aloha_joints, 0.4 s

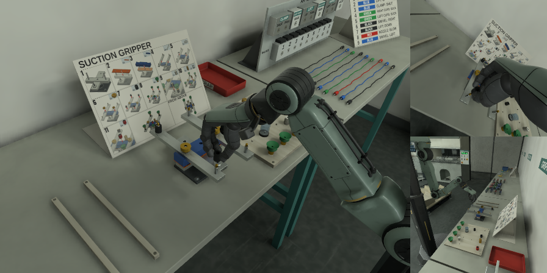R joints 55 0 129 -7 -90 8, 338 -383 151, 1 -3 -100, 41 -91 4, 9, tips 20 42 148, 31 71 150, 8 68 149, -13 51 67. Torso joints 749. Base. Camera 611 143 669, -32 -71 -62, -93 36 6
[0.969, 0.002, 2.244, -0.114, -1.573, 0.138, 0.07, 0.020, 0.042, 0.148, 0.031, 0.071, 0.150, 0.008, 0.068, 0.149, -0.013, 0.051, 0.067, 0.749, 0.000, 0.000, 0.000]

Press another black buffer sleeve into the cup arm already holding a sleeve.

[0.964, -0.012, 2.230, -0.111, -1.548, 0.144, 0.00, 0.022, 0.058, 0.143, 0.029, 0.062, 0.147, 0.007, 0.063, 0.146, -0.013, 0.051, 0.067, 0.749, 0.000, 0.000, 0.000]
